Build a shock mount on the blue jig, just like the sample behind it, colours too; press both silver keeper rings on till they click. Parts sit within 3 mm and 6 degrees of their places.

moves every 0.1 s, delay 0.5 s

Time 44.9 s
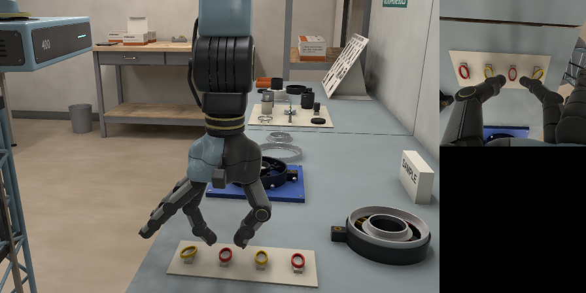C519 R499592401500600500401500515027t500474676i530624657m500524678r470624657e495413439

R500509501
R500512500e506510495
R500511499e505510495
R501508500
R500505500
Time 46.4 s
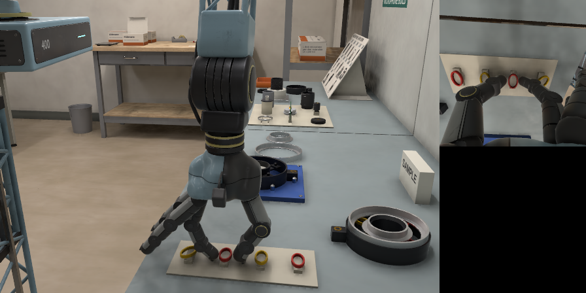C519 R500597401501600500401501515019t500476676i530625657m500518678r470625657e497417434

R499502501i500492506r500492506
R498500500i500492506m500494498r500492506
R498497500i500492506r500492506
R500490502t500504499i500492505m500495498r500492505
R501481507t500502500i500492505m500498500r500492505
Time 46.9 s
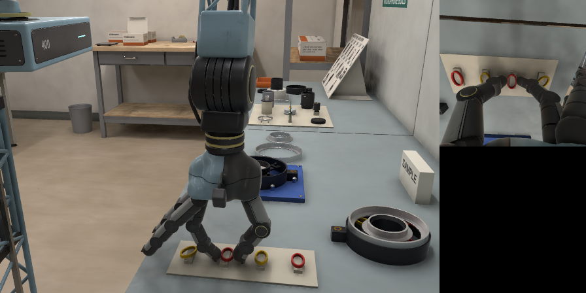C519 R500598401501600500401501515017t500477675i530620661m500517677r470620661e497418434

R502476519500498500500i500496502r500496502
R503477535500494500500r500499500
R505482547500490500500i500502499r500502499
R506489552500487501500t500503499m500495498
R507494553500485501500i500503498m500496499r500503499
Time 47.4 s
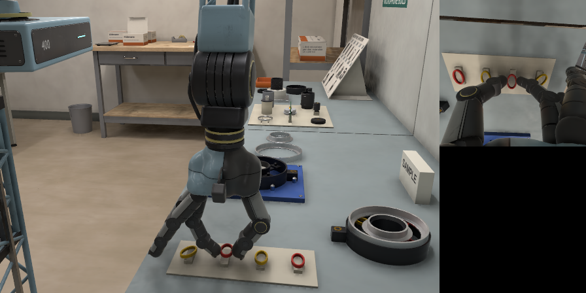C519 R500593402500600500401500515017t500477675i530607670m500517677r470607670e495414438

R508495553500483500500
R507496554500482500500
R507497553501482500500r500502498
R508498554501481500500t500503499i500499500m500495498
R508496554500481500500t500504499i500497502m500494498r500499500
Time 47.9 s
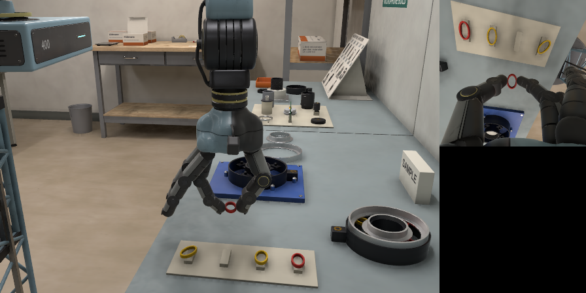C519 R503585426500600500400500496017t500477675i530608669m500518678r470609669e490405457

R508495555500483500500i500495503m500493497r500494503
R509494556500484500500t500505499i500494504m500493497r500492505
R509496556500486500500t500503499m500495498r500493504
R509498556501488500500i500501500m500498499r500499501
R508504552501491500500i500504498r500504498
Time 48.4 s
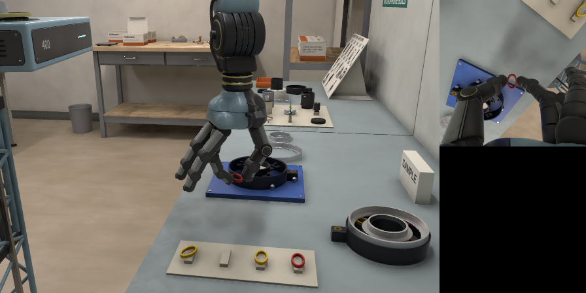C519 R507583455500600500408500462017t500477675i530608669m500518678r470610668e486402478

R507510545500496500500t500502499i500505497m500497499r500505497
R504514532i500504497m500496499r500504497
R502515516
R501512503t500503500m500495499
R501506499t500502500m500496499r500501499
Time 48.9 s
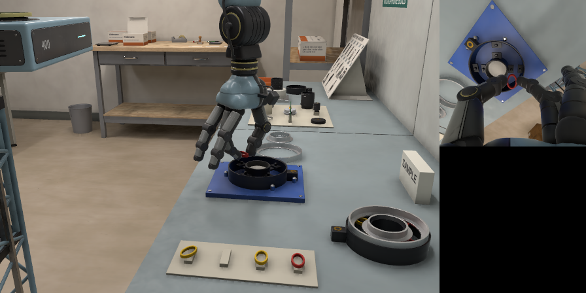C519 R512582485500600500420500440017t500477675i530605671m500518678r470605671e478404504

R500502500i500501500r500501500
Rt500503499m500497499
Ri500501500r500501500
hold
hold
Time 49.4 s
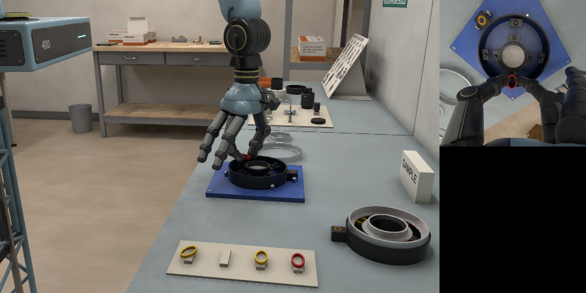C519 R514588493500600500420500440017t500477676i530609669m500518678r470609668e479410511

R500500499i500501499m500496499
R500500498
R499502498
R499504499i500499500
R500505500
R500504500
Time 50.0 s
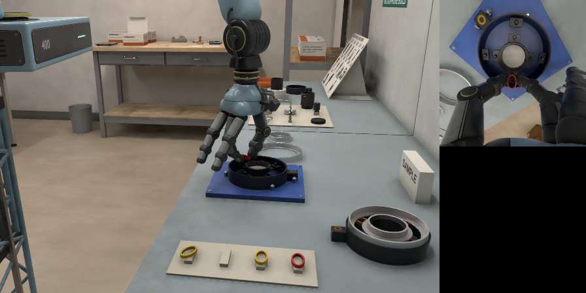C519 R514588493500600500420500440017t500477676i530611668m500518678r470610668e479410510

R499504500
R499503500
R500503500
R501503500
R500503500500502500500
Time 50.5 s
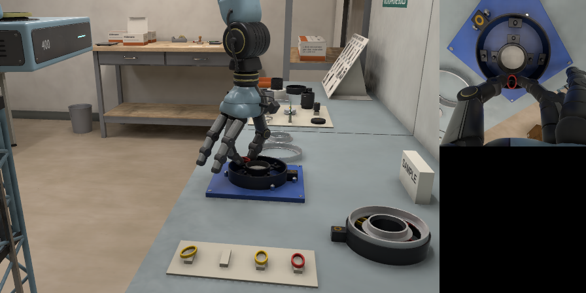C519 R513590493500600500420500440017t500477676i530610668m500518678r470610668e481411509

R500503500500503500500
R500502500
hold
hold
Rt500501500m500498500
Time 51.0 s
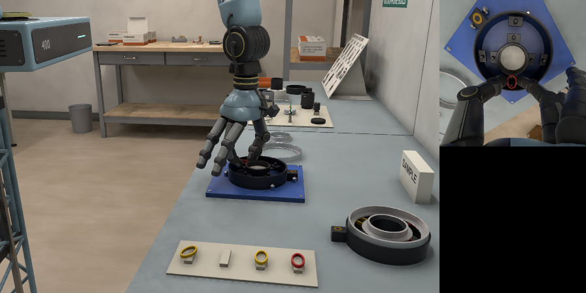C519 R513592493500600500419500441017t500477676i530610668m500518678r470610668e482412508

Rt500499500m500499500
Rm500501500
Rt500499500
Rt500499500m500501500
Rt500498500m500501500
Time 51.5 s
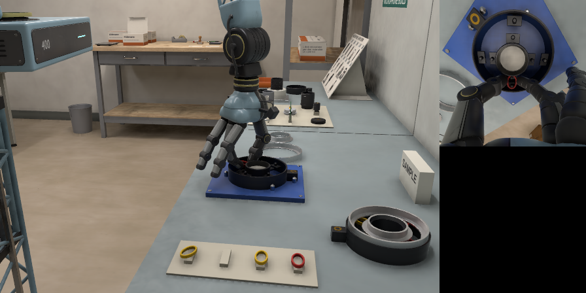C519 R513593493500600500418500442018t500477676i530610668m500518678r470610668e482413508

Rm500501500
Rt500499500i500503498m500502500r500503498
Rt500501500i500508494m500503500r500508494
Rt500501500i500510493r500511492
Ri500509494r500509493
Ri500506496
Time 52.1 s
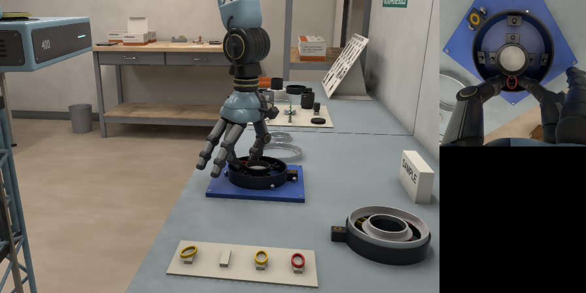C519 R513593493500600500418500442021t500475676i530610668m500520678r470610668e482413508

hold
R500494499r500504497
R500483499
R501475491500502500500t500498500i500501499m500502500
R504474476500503500500
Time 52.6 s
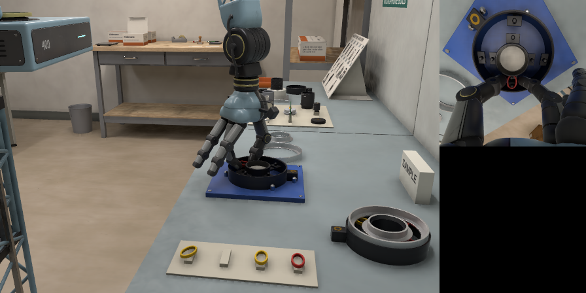C519 R513593493500600500418500442023t500475676i530622660m500522678r470621660e482413508

R507480460500506500500i500502498
R507490450500509500500
R507497447500512500500i500503497e515501474
R509501447500513500500e517505475
R509502448500514500500r500501499e517507474
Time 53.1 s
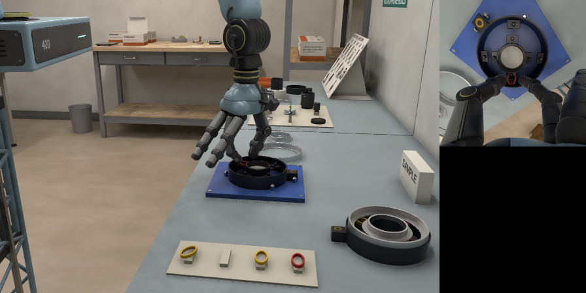C519 R514583488500600500417500444026t500474676i530622659m500524678r470624658e478406508

R510502447500516500500i500504496e516508474
R510502447500517500500e516509475
R510502448499517501500e516511476
R510502448499516500500e515511477
R508502448500516500500
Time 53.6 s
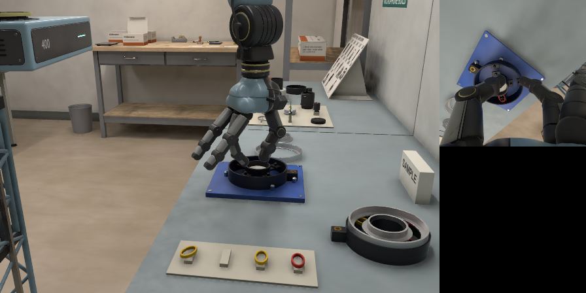C519 R518581461500600500407500464027t500473676i530622660m500524678r470624657e485406493

R508503448500515500500
R509503447500514500500
R510505447499512499500
R509506447499510499500
R507510452500506500500
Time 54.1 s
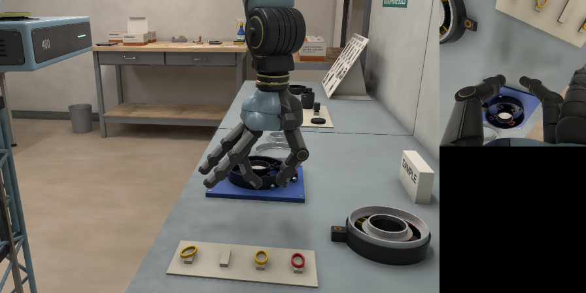C519 R523582432500600500400500494027t500473676i530622659m500524678r470625657e493412479

R506513459500503500500
R504516471
R502515485
R501511495
R500506499
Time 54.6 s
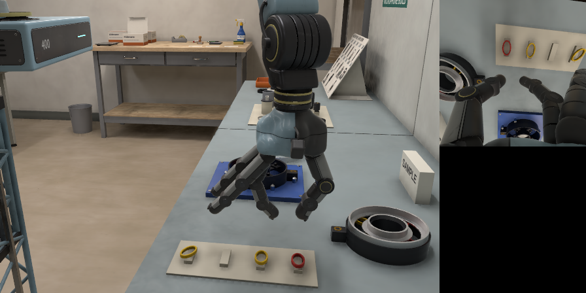C519 R527585407500600500401500514027t500473676i530622659m500524678r470625657e501421464

hold
hold
hold
R500504502
R500508502
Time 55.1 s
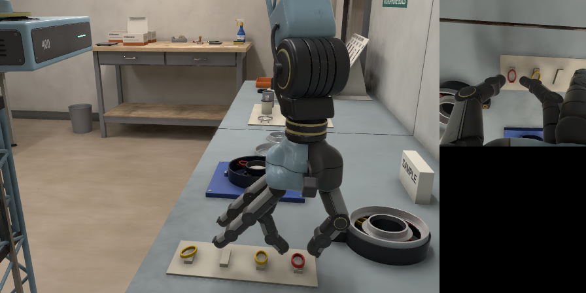C519 R529592396500600500401499515027t500473676i530622659m500524678r470625657e505428456

R500511501
R500510500e504509500
R500508499
R500506500
hold
